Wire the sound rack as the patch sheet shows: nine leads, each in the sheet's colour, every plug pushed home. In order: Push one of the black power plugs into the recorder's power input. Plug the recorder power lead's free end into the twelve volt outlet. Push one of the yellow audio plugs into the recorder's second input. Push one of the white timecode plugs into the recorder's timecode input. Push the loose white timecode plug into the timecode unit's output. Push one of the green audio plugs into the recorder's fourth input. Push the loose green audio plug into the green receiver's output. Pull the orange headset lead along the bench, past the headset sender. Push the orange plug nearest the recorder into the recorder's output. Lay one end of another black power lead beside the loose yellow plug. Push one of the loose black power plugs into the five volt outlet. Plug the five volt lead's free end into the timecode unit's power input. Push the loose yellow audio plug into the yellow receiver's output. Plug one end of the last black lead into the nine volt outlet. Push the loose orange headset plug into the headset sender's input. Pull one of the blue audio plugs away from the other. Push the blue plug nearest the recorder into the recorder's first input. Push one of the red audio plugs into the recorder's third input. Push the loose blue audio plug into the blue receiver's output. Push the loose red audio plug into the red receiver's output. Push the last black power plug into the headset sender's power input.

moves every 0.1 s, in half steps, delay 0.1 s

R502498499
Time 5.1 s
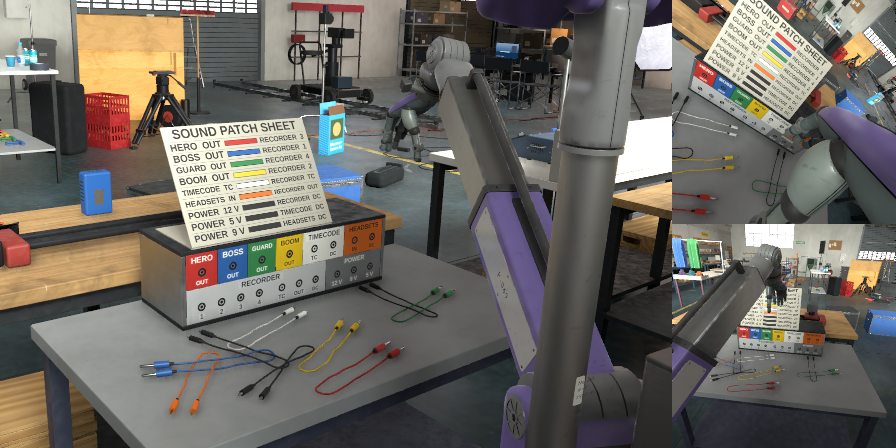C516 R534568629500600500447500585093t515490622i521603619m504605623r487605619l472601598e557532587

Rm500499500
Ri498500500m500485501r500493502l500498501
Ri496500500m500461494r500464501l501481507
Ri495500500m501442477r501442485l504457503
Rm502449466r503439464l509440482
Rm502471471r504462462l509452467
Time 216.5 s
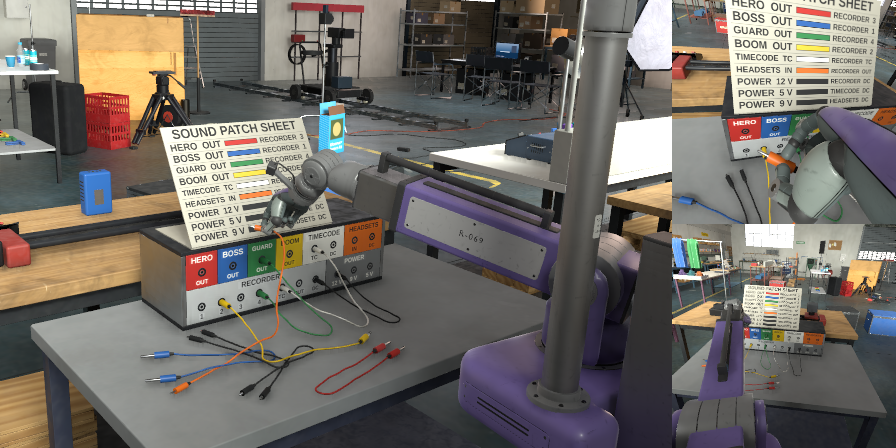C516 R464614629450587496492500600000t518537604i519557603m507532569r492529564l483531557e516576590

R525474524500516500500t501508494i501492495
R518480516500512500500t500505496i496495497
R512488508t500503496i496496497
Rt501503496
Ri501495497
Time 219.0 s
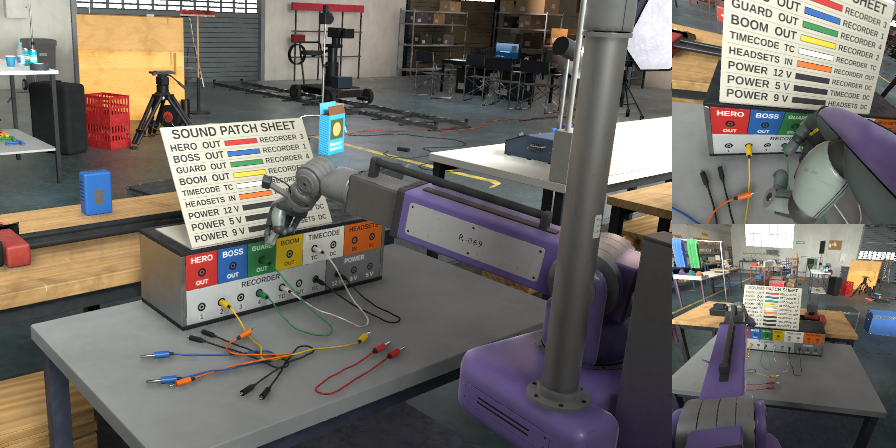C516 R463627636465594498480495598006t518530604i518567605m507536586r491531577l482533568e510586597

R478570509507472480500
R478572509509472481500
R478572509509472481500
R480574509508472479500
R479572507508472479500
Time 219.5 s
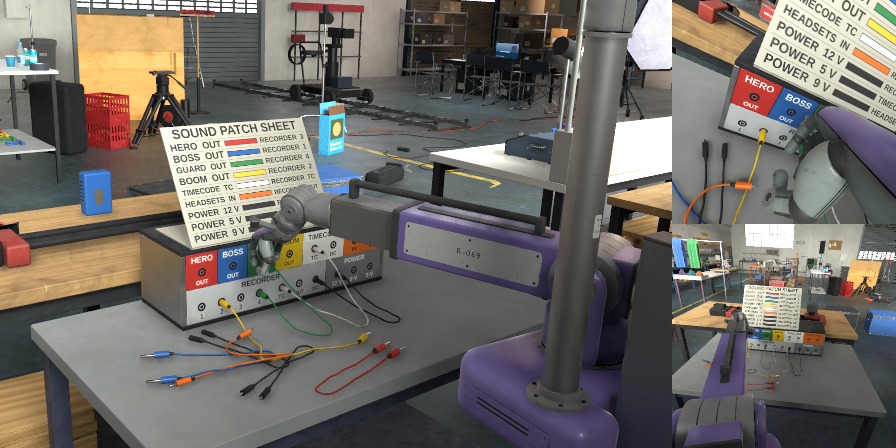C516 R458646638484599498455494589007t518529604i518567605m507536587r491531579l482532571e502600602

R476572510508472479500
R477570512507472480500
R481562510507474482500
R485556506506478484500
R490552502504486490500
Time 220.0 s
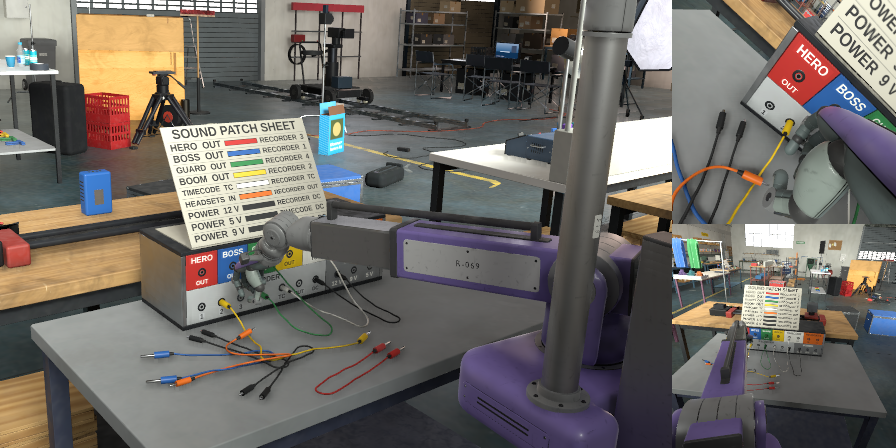C516 R452664641502600503435498576007t518529604i518567605m507536587r491531579l482532571e493612607

R492554501
R496554500502498499500
R497552499
R502540499
R504526498
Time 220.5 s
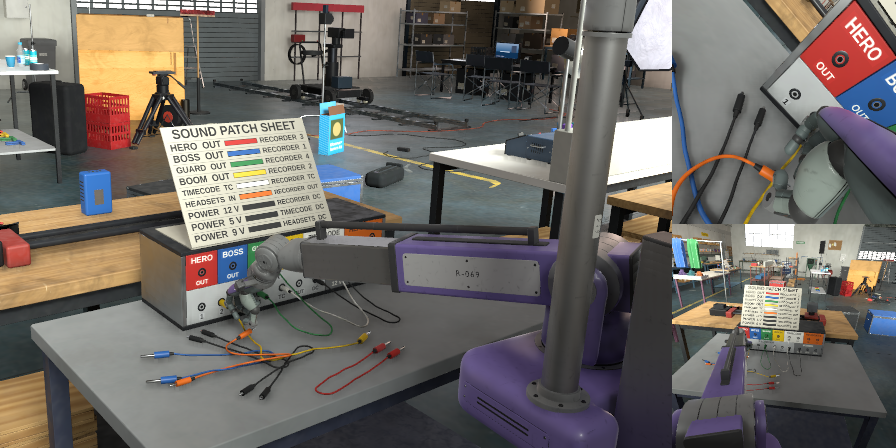C516 R450678641505600505431500572007t518529604i518567605m507536587r491531579l482532571e490624608

R506512498
R504504498
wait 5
R502496499
hold
hold
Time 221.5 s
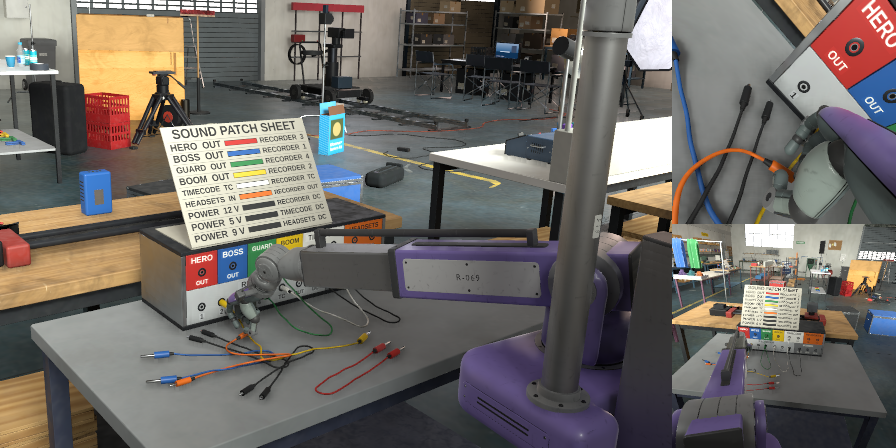C516 R451681641505600505431500572007t518529604i518567605m507536587r491531579l482532571e491625607

hold
R504500500
R505506502498498501500
R508510503498496501500
R508510503500496500500
R508508503500496500500
R505508502
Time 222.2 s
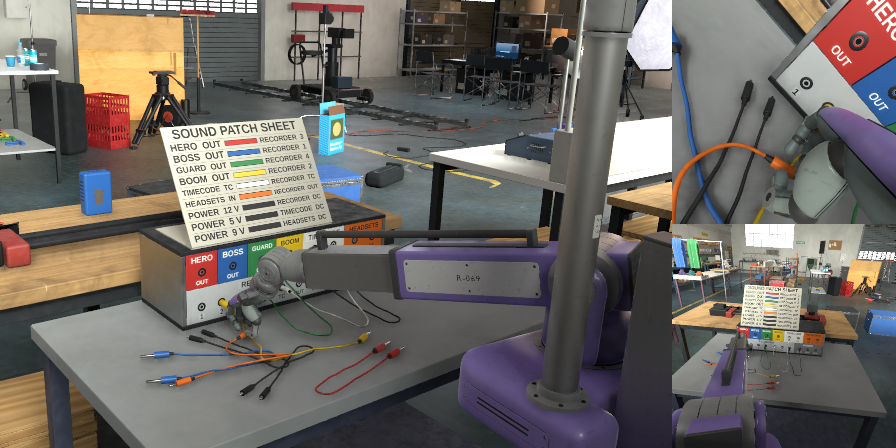C516 R452683642505600505429500571007t518529604i518567605m507536587r491531579l482532571e492627609

R503508501500498500500
R502510499
R504510498
R504508498
R503504501
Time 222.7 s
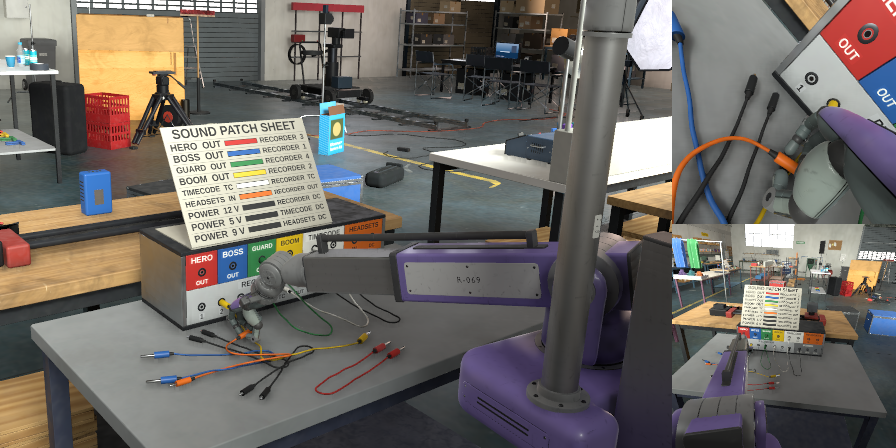C516 R452686642505600505429500570007t518529604i518567605m507536587r491531579l482532571e492630609

hold
R502500499
hold
R502498499
hold
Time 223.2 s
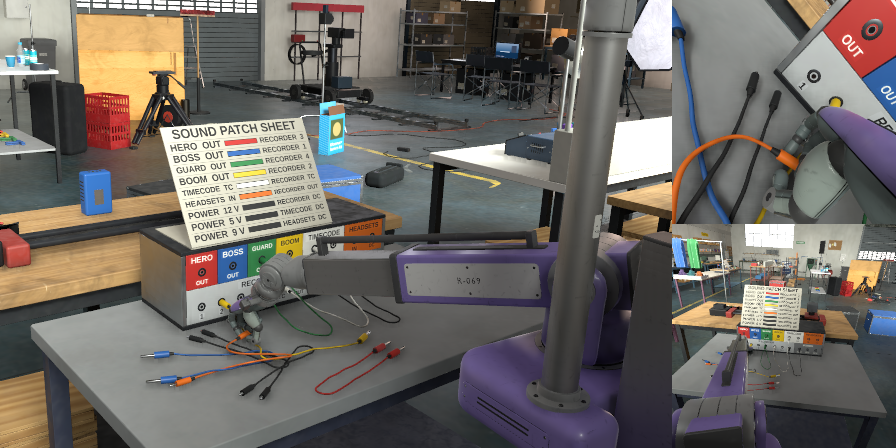C516 R452687642505600505429500570007t518529604i518567605m507536587r491531579l482532571e492630609

Rt500503500i501496499
Rt500505500i501495499
hold
Ri500496499
Ri500496499
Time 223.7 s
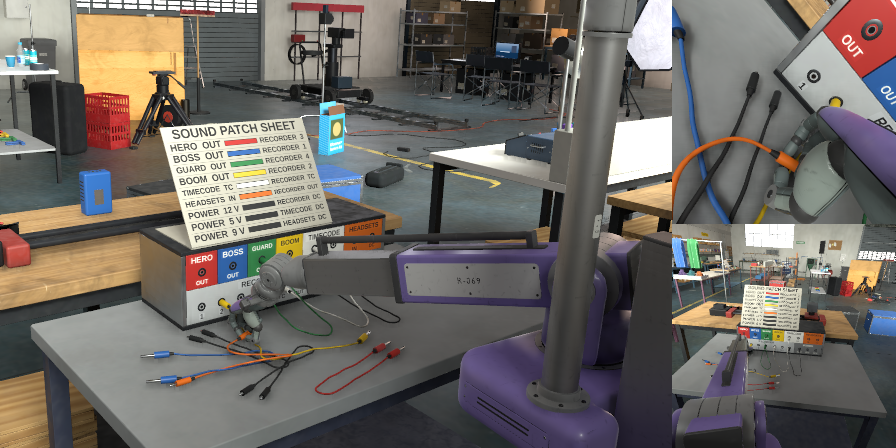C516 R452687642505600505429500570001t518533604i519562604m507536587r491531579l482532571e492630609

Rt500502500i501496499
Rt500503500i501496499
Rt500500499i500499499r500500499l501500500
Rt500503498i500496498m500499497r500499497l501500497
Rt500504498m500498496r500499496l502499496
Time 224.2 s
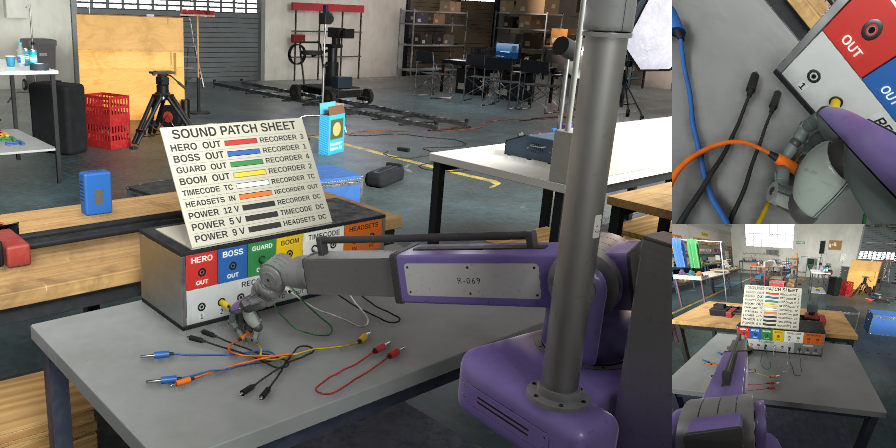C516 R452687642505600505429500570000t518534604i519559604m507536587r491531578l482532570e492630609

Rm500498496r500499496
Ri501496498m500498496r500499496l501499496
Rm500498496r500499496l501499496
Rm500499496r500499496l501499496
Rm500499496r500499496l501500497
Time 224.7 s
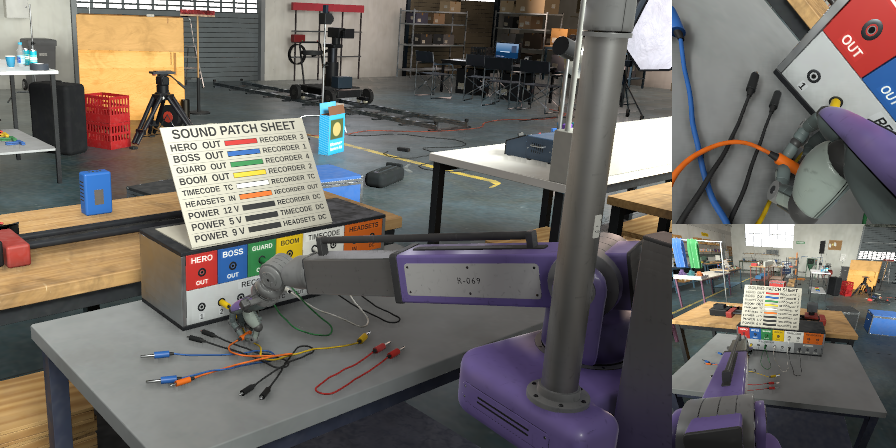C516 R452687642505600505429500570000t518536604i519559604m507533580r492529573l483531564e492630609

Rt500503498m500499496r500499496l501500498
hold
R502496499t501506497i501493497m500500497r500500497l500501499
R502488499t501511494i502488493
R504478500t502517490i503483489m500501498r500500497
R506470499t502517489i503484488m500500497r500500497l500500499
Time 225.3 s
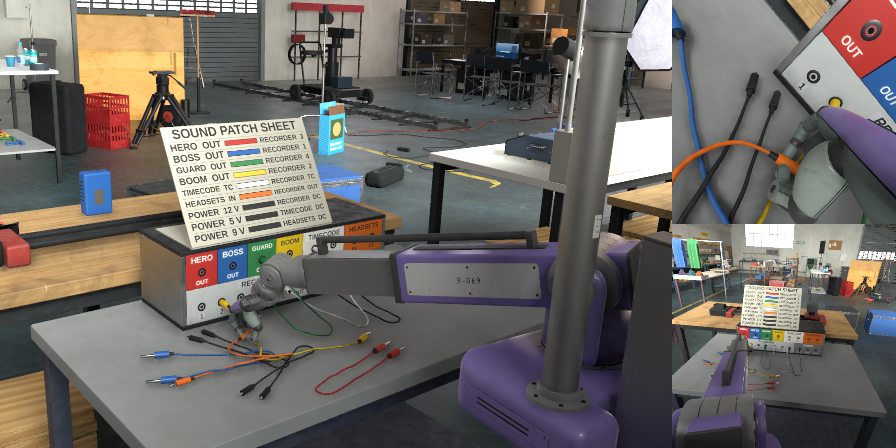C516 R452685642505600505429500570000t517536604i520558604m507532574r492529568l483531560e492629609

R510468498t503518489i503484488m500500497r500500496l500500498
R518470497m500500497
R527474497r500500497l501500499
R539474494501504502500
R546474491500506500500
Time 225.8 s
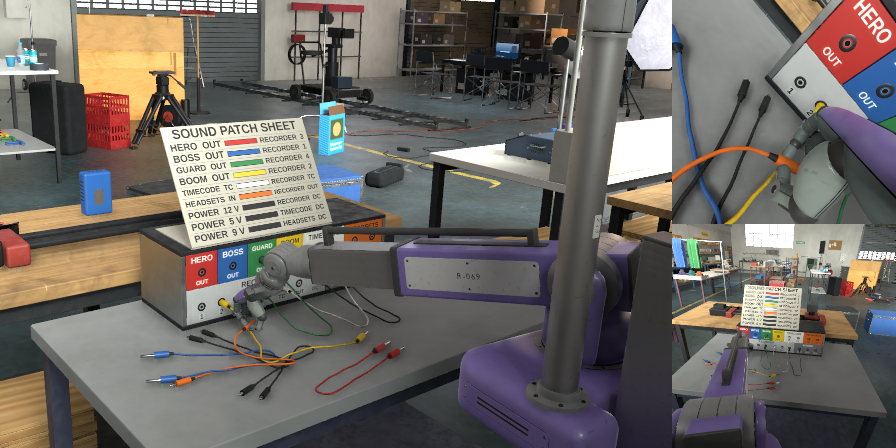C516 R456679642505600505429500570000t517537604i519557603m507533571r492528565l483531557e497623608

R553476486500508500500
R554478484500506500500
R556478485500506500500
R557480486500506500500
R559484490500506500500
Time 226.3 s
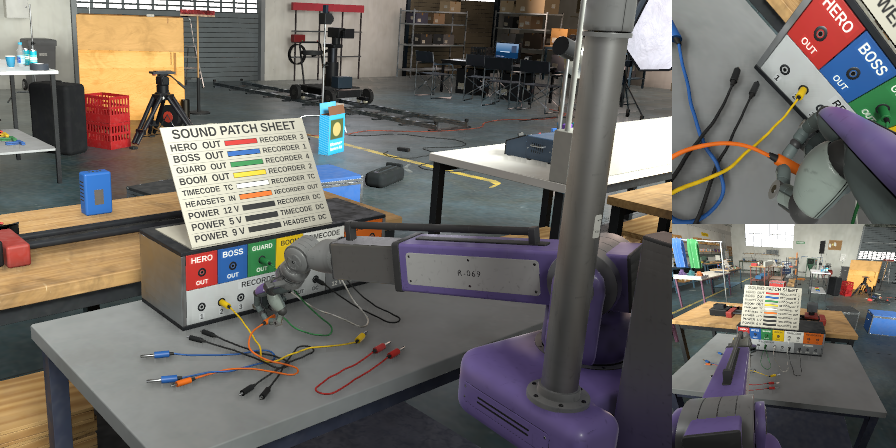C516 R469673638504600505433499574000t517537604i519557603m507533571r492528565l483531557e510618602

R558486493500506500500
R557486495500508500500
R558486497499508498500
R558486499499508498500
R559488501500508500500
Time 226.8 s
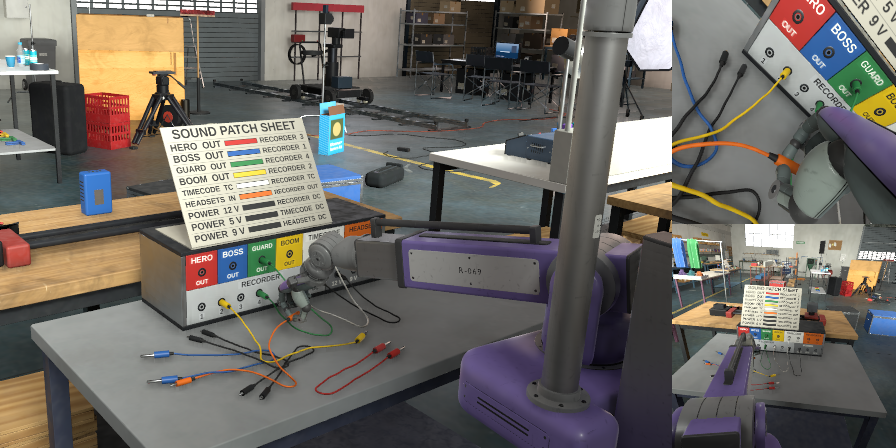C516 R483670637505600505438499578000t517537604i519557603m507533571r492528565l483531557e522615599

R560488503500508500500
R558488504500506500500
R557488506500506500500
R554490505500506500500
R543492504499506498500
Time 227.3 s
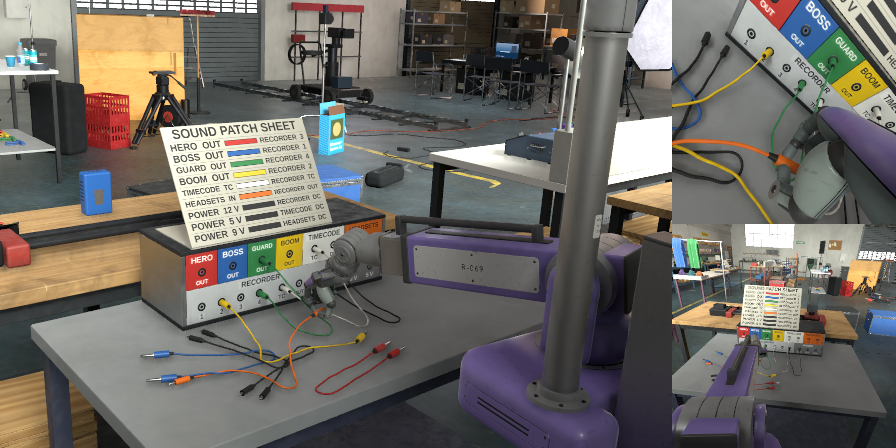C516 R497668638504600504442499582000t517537604i519557603m507533571r492528565l483531557e534613598

R529496503
R514498503
hold
R503498501500502500500
R502498499
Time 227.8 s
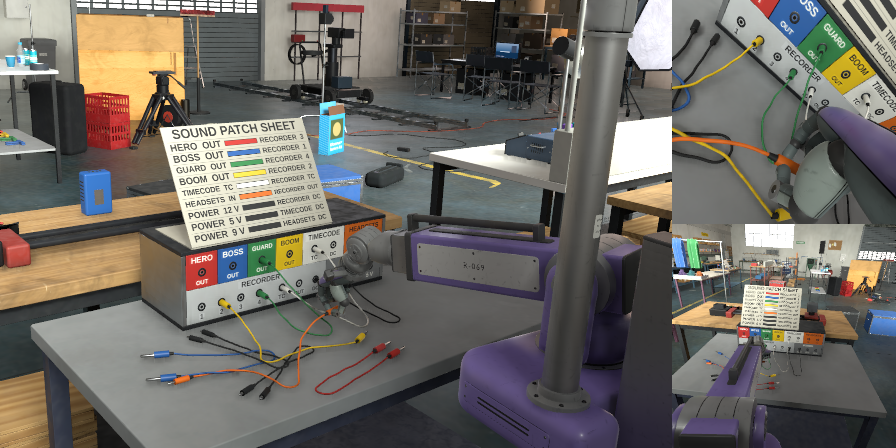C516 R502667638505600504444500583000t517537604i519557603m507533571r492528565l483531557e536613598

hold
hold
R506496504
R513492510
R523484518500502500500
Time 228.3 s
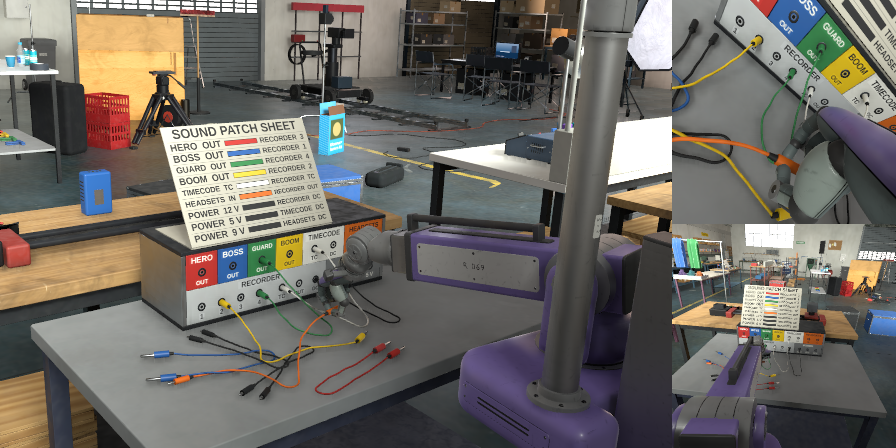C516 R503667639505600504445500583000t517537604i519557603m507533571r492528565l483531557e537612599

R533478527500504500500
R540476533500504500500
R541474535500504500500
R540472533502506499500
R543470534502506499500
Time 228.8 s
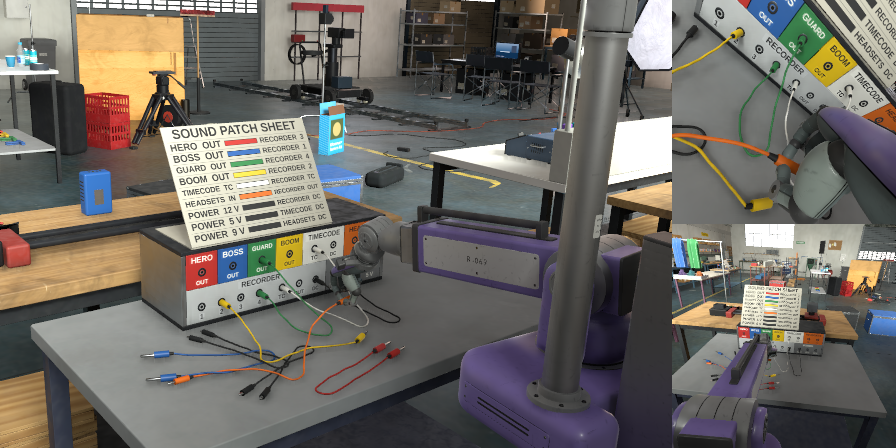C516 R511661646506600504447500585000t517537604i519557603m507533571r492528565l483531557e543608604

R547470534500506500500
R548470536500504500500
R546470537502504499500
R543472534502504499500
R545472533501504497500
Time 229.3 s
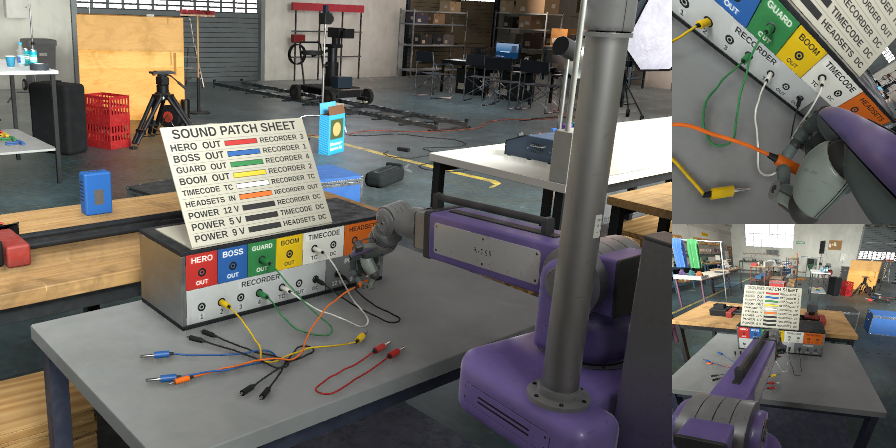C516 R522654655506600504451499587000t517537604i519557603m507533571r492528565l483531557e551602611

R546472532501504497500
R547474530501504497500
R552476530501504497500
R552474530501504497500t502518487i503485489m500500499r500501498
R552474530501504497500
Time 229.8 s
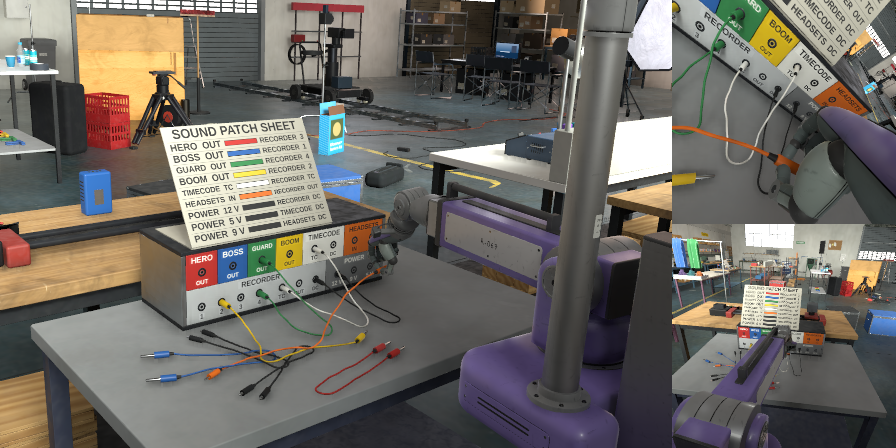C516 R534648663508600504454500589000t517537604i519556603m507533571r492528565l483531557e559597617

R549474529501504497500
R547474528
R549474527503502497500
R550472526503504497500
R550472525
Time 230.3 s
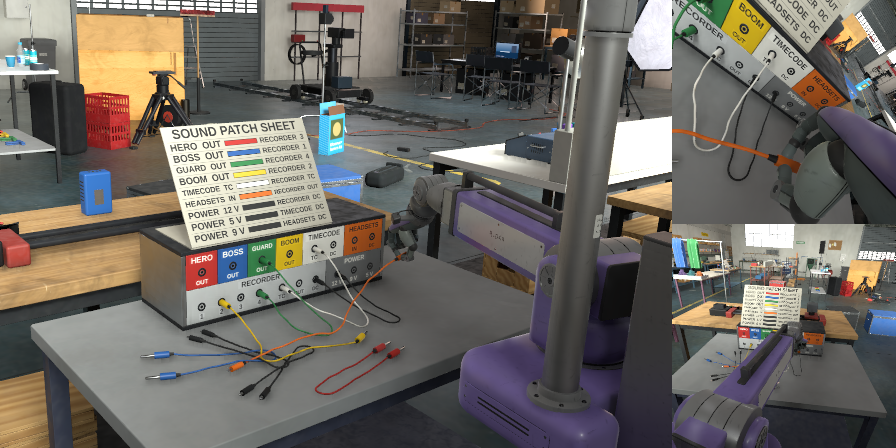C516 R546642670510599505456500590000t516537604i520557603m507533570r492529564l483531557e568592622

R550472525501504497500
R550474525501504497500
R548474525501504497500
R542478523
R529484518501502497500
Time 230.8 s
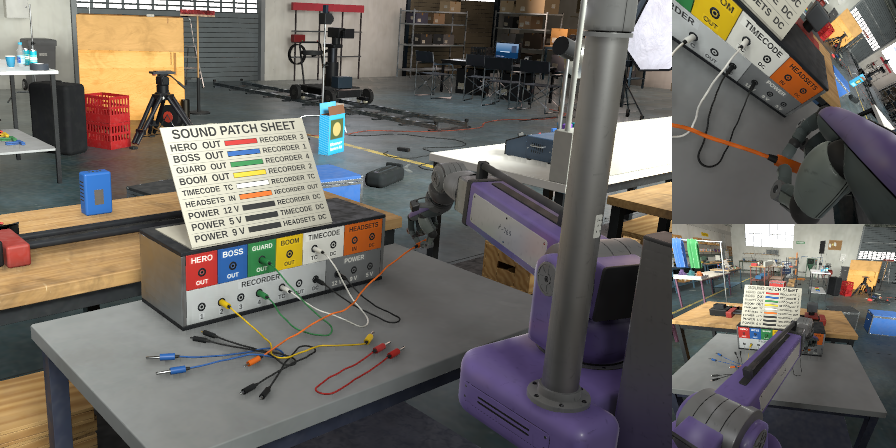C516 R558635677512599506459500591000t516537604i520557603m507533570r492529564l483531557e576587627

R517490510
hold
hold
hold
hold
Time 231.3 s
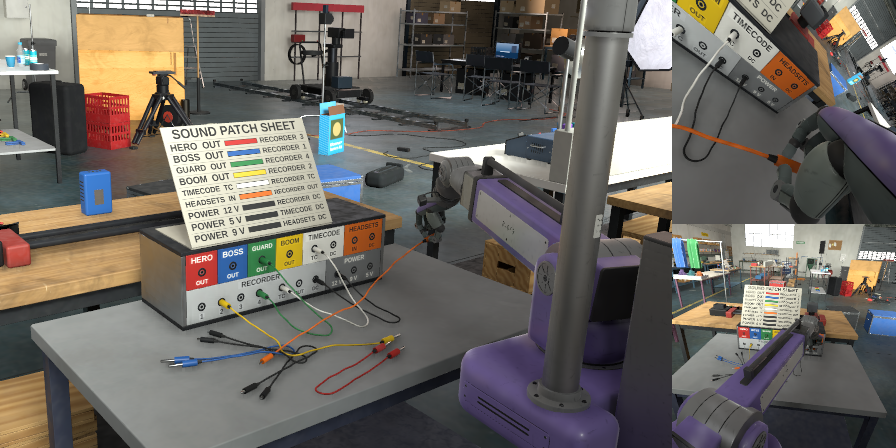C516 R561634678513599506460500591000t516537604i520557603m507533570r492529564l483531557e577586628

R502500499
hold
hold
R499498498
R493492494
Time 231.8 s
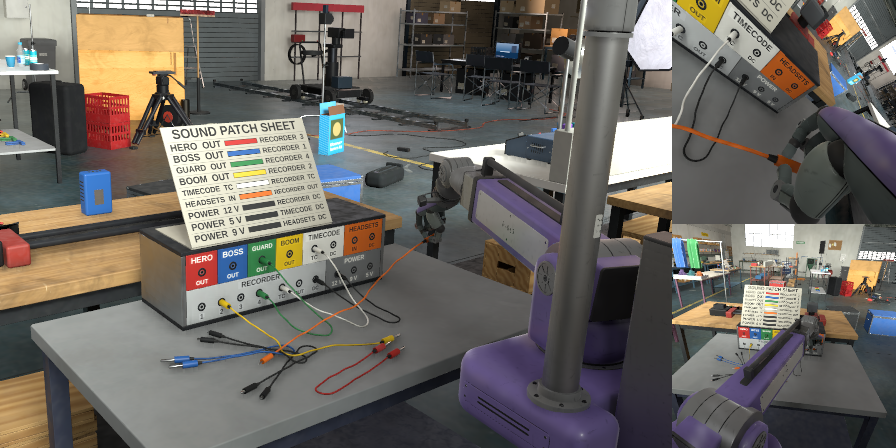C516 R561634678513599506460500591000t516537604i520557603m507533570r492529564l483531557e577586628

R487484490502500499500
R477472486503498497500t505517487i503485490
R468462481502498495500
R460456478502498495500
R456452478502498495500
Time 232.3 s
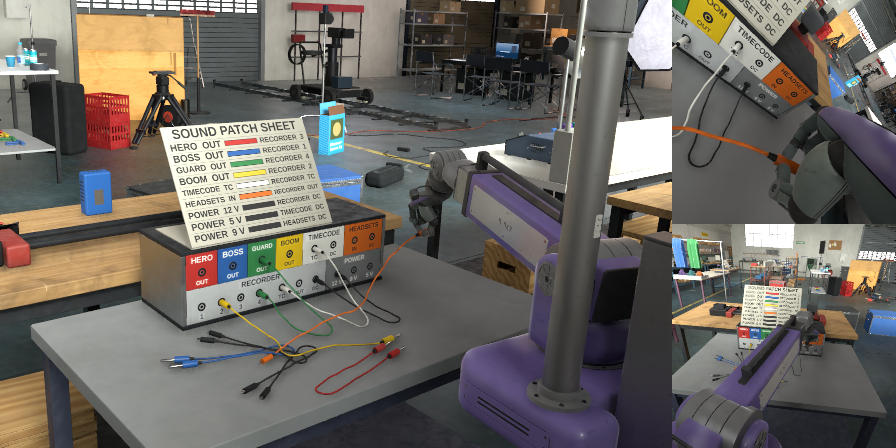C516 R554627675516598508459499591000t518537604i519557603m507533570r492529564l483531557e571581624

R454450478502498495500
R452448479502498495500
R452448479504498494500
R454446478503498492500
R456448478501498493500
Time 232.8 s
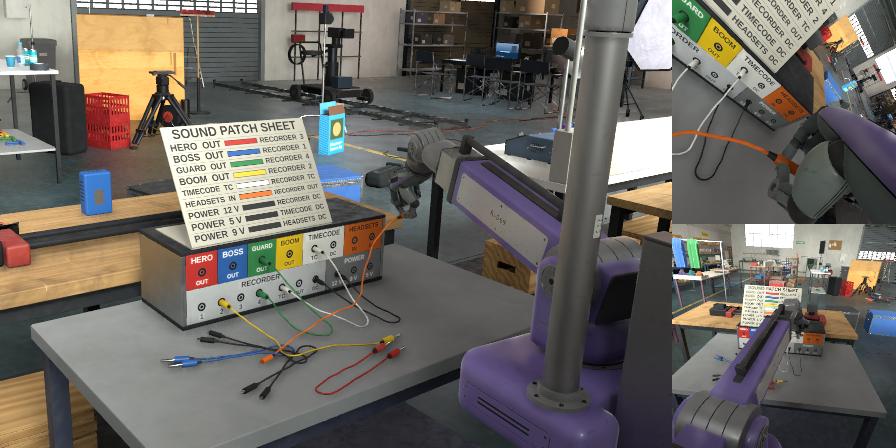C516 R542614670521597511457499590000t518537604i519557603m507533570r492529564l483531557e559570619

R458450477502498495500
R456450478502498495500
R456450478504498494500
R453452477504498494500
R450454475502498495500
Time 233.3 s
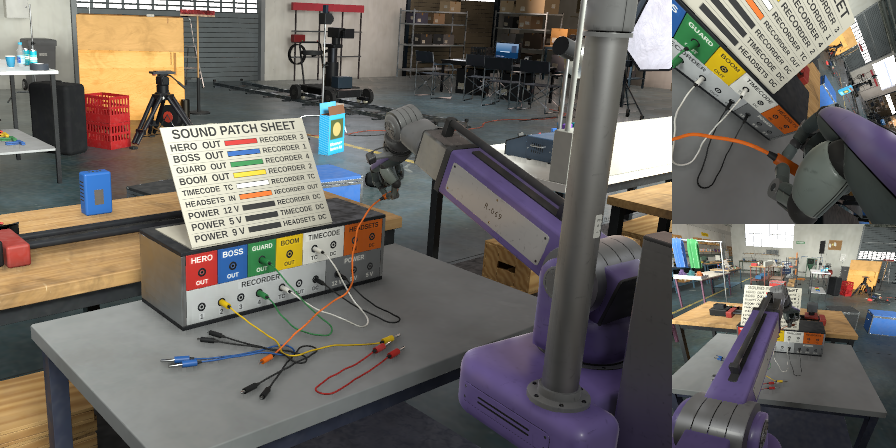C516 R531601664526596514456499590000t518537604i519557603m507533570r492529564l483531557e547561614

R452454475502498495500
R453454472502498495500
R453454470504498494500
R453456470504498494500
R451456471502498495500t501517487
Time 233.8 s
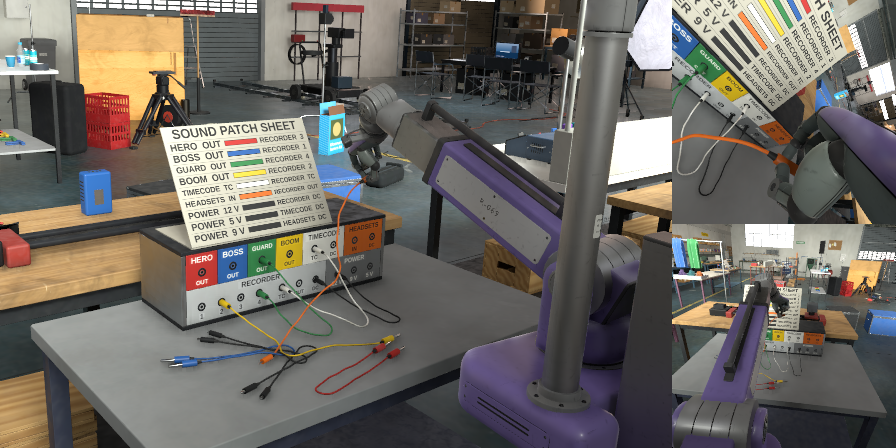C516 R518590657531594517454499589000t518537604i519557603m507533570r492529564l483531557e534552608

R450456469502500495500
R450458469501500493500
R450458469504498494500
R452456468504498494500
R455456467504498494500
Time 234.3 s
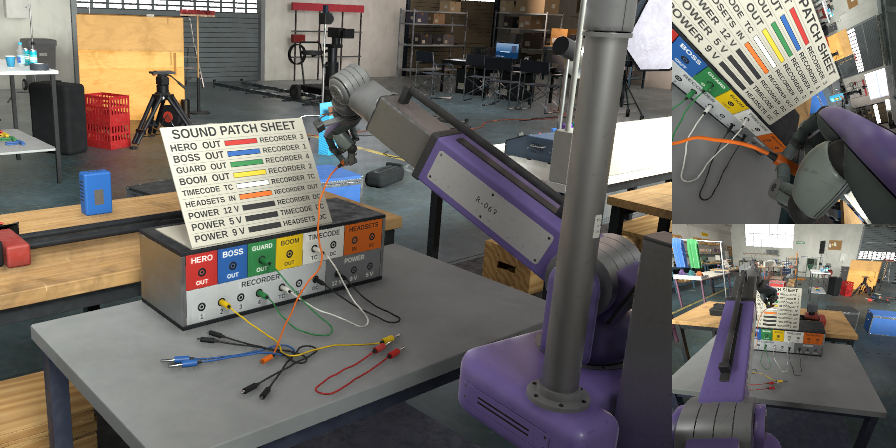C516 R505579649536591520453499588000t518537604i519557603m507533570r492529564l483531557e521543602

R454454469501498493500
R453454472501498493500
R458456477502498495500
R463456479505500496500
R468456481503500497500
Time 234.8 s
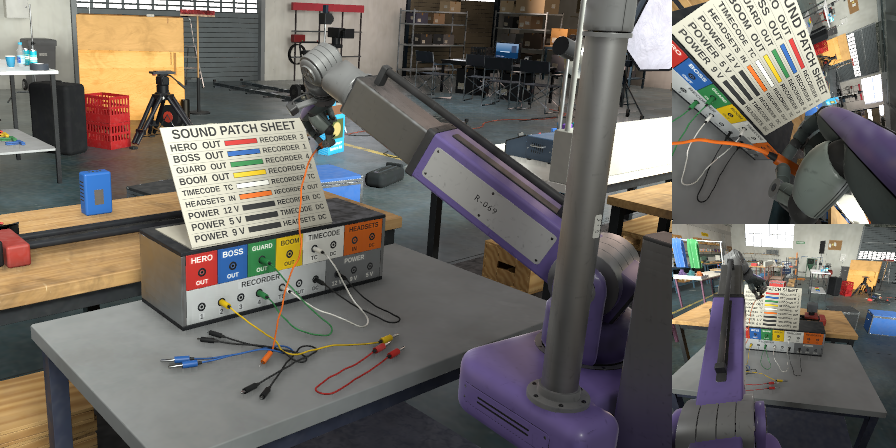C516 R494568643541589523452499588000t518537604i519557603m507533570r492529564l483531557e508534596

R471456482
R477456488499500498500
R479456492
R482452493501500497500
R485452489
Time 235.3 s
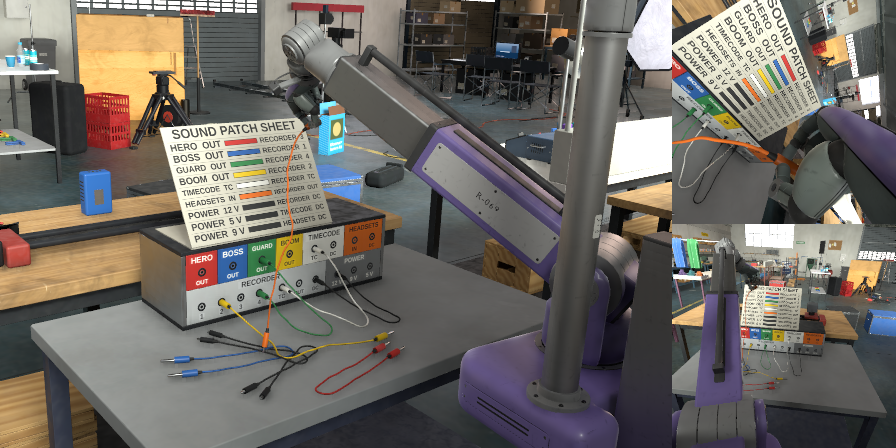C516 R487557640542587523452500588000t518537604i519557603m507533570r492529564l483531557e501524594

R486454488
R485456491502500499500
R489462494
R491470495
R497482497
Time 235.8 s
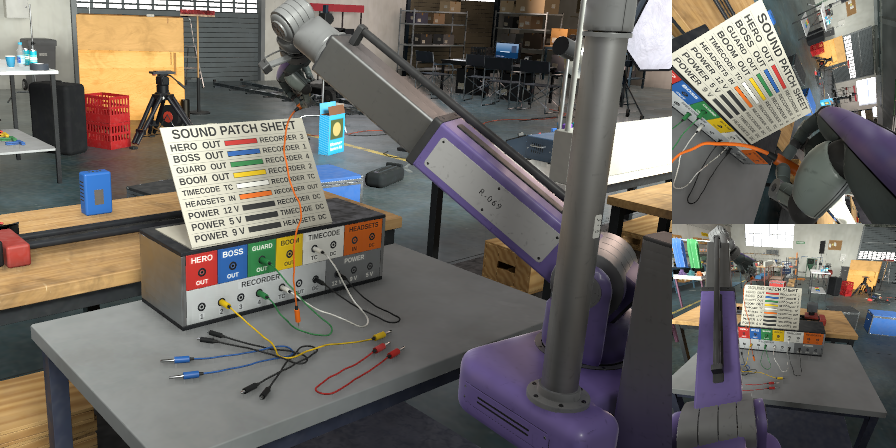C516 R483548637543587524452499588000t518537604i519557603m507533570r492529564l483531557e496516592

hold
hold
hold
hold
hold
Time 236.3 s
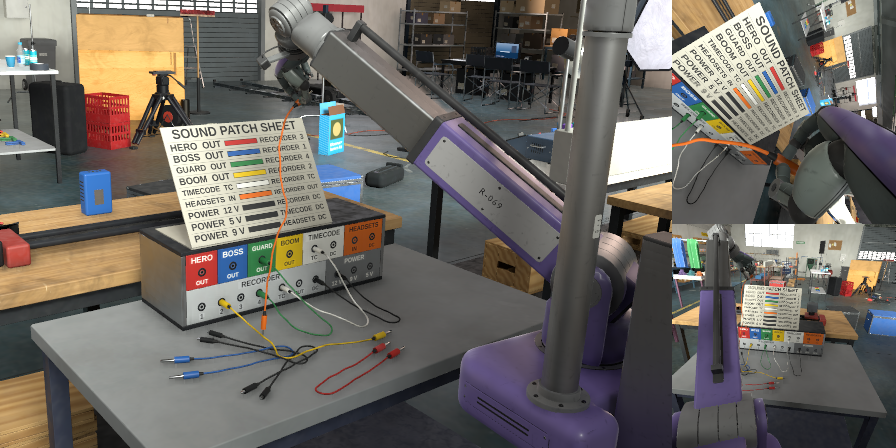C516 R483547637543587524452499588000t518537604i519557603m507533570r492529564l483531557e496515592

R504498500
R505498502
hold
R504498500
hold
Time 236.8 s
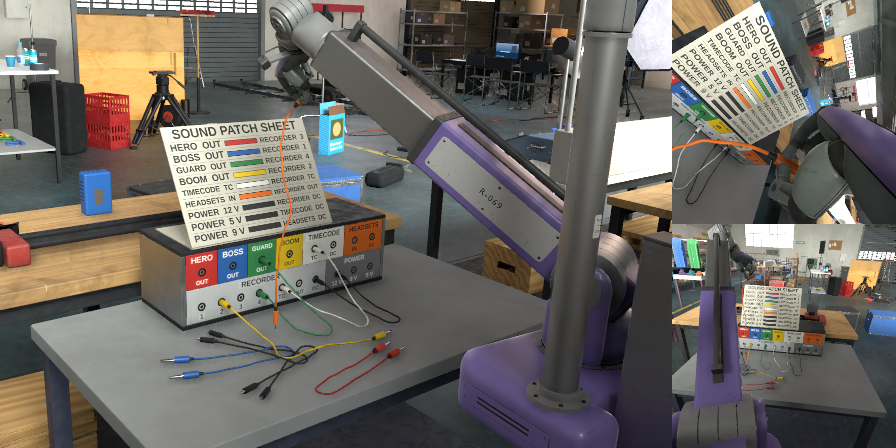C516 R483547638543587524452499588000t518537604i519557603m507533570r492529564l483531557e496515592

hold
hold
hold
hold
Rt501517487
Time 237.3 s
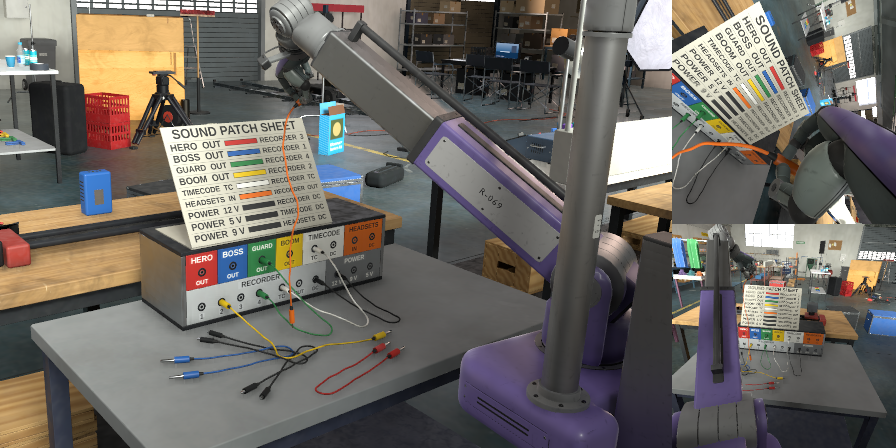C516 R483547638543587524452499588000t518537604i519557603m507533570r492529564l483531557e496515592

hold
hold
hold
hold
hold
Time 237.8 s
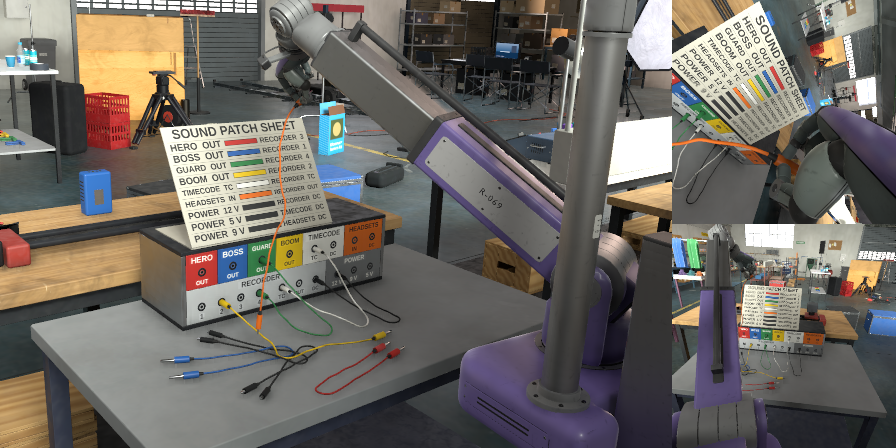C516 R483547638543587524452499588000t517538604i519557603m507533570r492529564l483531557e496515592

hold
hold
hold
hold
hold
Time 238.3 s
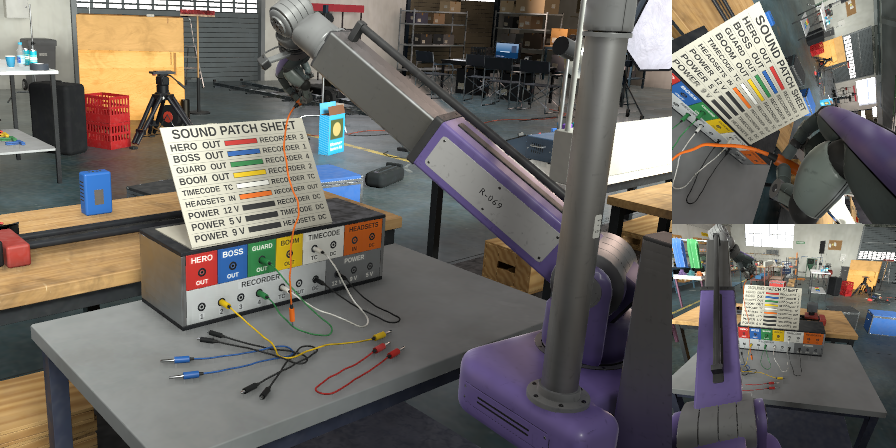C516 R483547638543587524452499588000t517538604i519557603m507533570r492529564l483531557e496515592

hold
hold
hold
hold
hold
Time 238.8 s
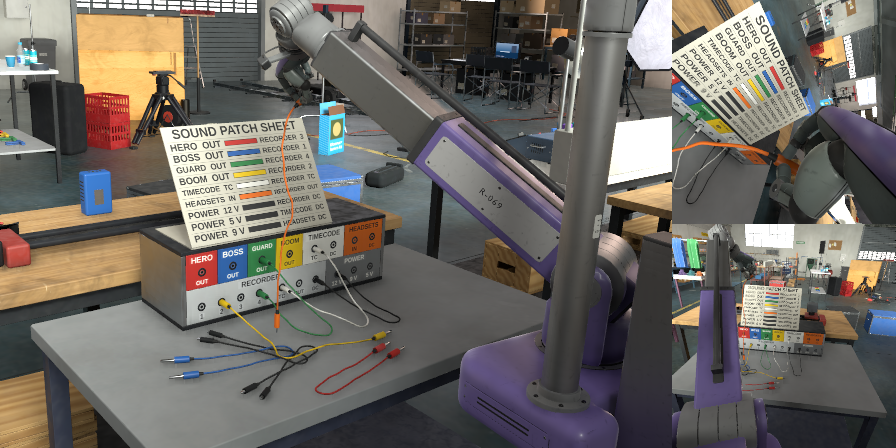C516 R483547638543587524452499588000t517538604i519557603m507533570r492529564l483531557e496515592

hold
hold
hold
hold
hold
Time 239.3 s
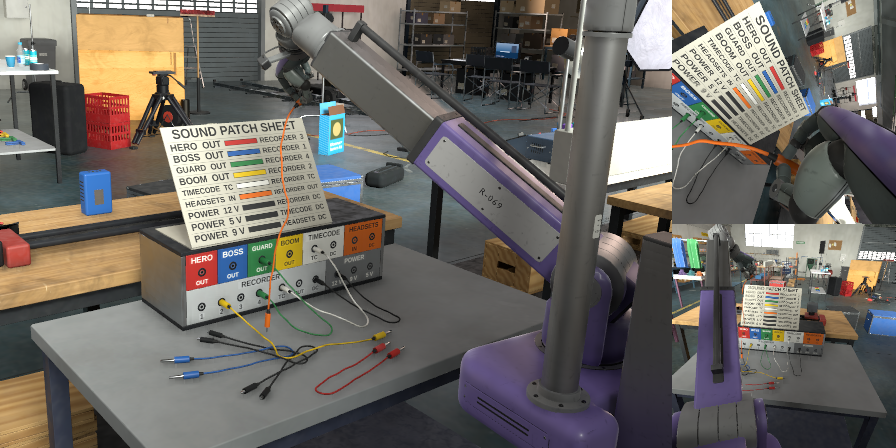C516 R483547638543587524452499588000t517538604i519557603m507533570r492529564l483531557e496515592

hold
hold
hold
hold
hold
